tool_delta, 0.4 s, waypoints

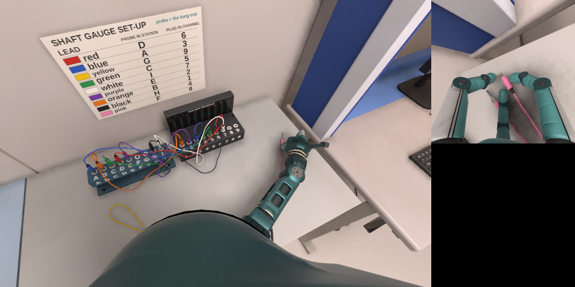R 342 706 489, 31 64 70, -27 76 -59, 30, tips 0 -23 152, 20 11 152, -20 12 152. Base. Camera 1587, 0 83 56, 100 0 0

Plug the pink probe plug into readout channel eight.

R500505504500500500501t500500500i500500500m500500500 B501500500
